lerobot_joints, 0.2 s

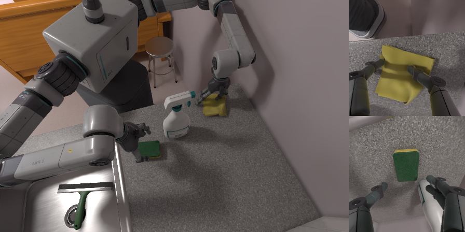R joints 125 85 -95 121 -79 84 94, 475 -298 1002, 25 21 -95, -56 83 4, 81, tips 0 -50 145, 12 49 147, -12 48 147. L joints 121 23 -107 79 -77 84 89, 617 60 931, 5 5 -100, 80 60 7, 63, tips 0 9 145, 12 -54 147, -12 -88 140. Torso joints 163. Camera 664 -423 1602, -23 41 -88, 88 47 -1
{"right_j1.pos": 125.3, "right_j2.pos": 84.8, "right_j3.pos": -95.1, "right_j4.pos": 121.3, "right_j5.pos": -78.7, "right_j6.pos": 83.9, "right_j7.pos": 94.1, "right_grip.pos": 64, "right_thumb_x.pos": 0.0, "right_thumb_y.pos": -49.7, "right_thumb_z.pos": 145.4, "right_index_x.pos": 11.5, "right_index_y.pos": 48.6, "right_index_z.pos": 146.8, "right_middle_x.pos": -11.5, "right_middle_y.pos": 48.4, "right_middle_z.pos": 146.8, "left_j1.pos": 120.6, "left_j2.pos": 23.4, "left_j3.pos": -106.6, "left_j4.pos": 78.7, "left_j5.pos": -76.8, "left_j6.pos": 84.0, "left_j7.pos": 89.4, "left_grip.pos": 50, "left_thumb_x.pos": 0.0, "left_thumb_y.pos": 9.1, "left_thumb_z.pos": 145.2, "left_index_x.pos": 11.5, "left_index_y.pos": -54.4, "left_index_z.pos": 146.7, "left_middle_x.pos": -11.5, "left_middle_y.pos": -87.9, "left_middle_z.pos": 139.8, "t1.pos": 162.9}

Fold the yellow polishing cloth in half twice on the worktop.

{"right_j1.pos": 125.3, "right_j2.pos": 84.8, "right_j3.pos": -95.1, "right_j4.pos": 121.3, "right_j5.pos": -78.7, "right_j6.pos": 84.0, "right_j7.pos": 94.2, "right_grip.pos": 65, "right_thumb_x.pos": 0.0, "right_thumb_y.pos": -49.9, "right_thumb_z.pos": 145.4, "right_index_x.pos": 11.5, "right_index_y.pos": 49.0, "right_index_z.pos": 146.8, "right_middle_x.pos": -11.5, "right_middle_y.pos": 48.7, "right_middle_z.pos": 146.8, "left_j1.pos": 121.0, "left_j2.pos": 24.7, "left_j3.pos": -106.7, "left_j4.pos": 80.8, "left_j5.pos": -77.2, "left_j6.pos": 83.8, "left_j7.pos": 90.2, "left_grip.pos": 50, "left_thumb_x.pos": 0.0, "left_thumb_y.pos": 9.5, "left_thumb_z.pos": 145.3, "left_index_x.pos": 11.5, "left_index_y.pos": -54.3, "left_index_z.pos": 146.9, "left_middle_x.pos": -11.5, "left_middle_y.pos": -87.4, "left_middle_z.pos": 139.6, "t1.pos": 162.8}
